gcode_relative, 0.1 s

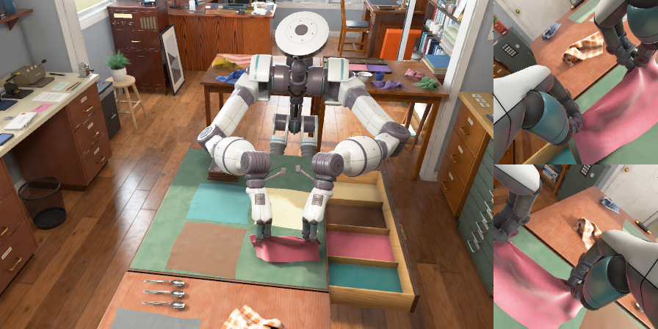R 995 -76 909, 0 0 -100, 98 18 -1, 0, tips 20 57 150, 31 68 154, 6 69 153. L 973 85 910, 0 0 -100, -99 17 0, 0, tips 22 -58 149, 29 -69 154, 6 -66 152. Base. Camera 1984 13 1849, -83 -12 -55, -14 99 0

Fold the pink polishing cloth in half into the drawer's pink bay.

T1 G91 G1 X-2.2 Y-0.1 Z6.9
T2 G91 G1 X0.4 Y0.2 Z6.7
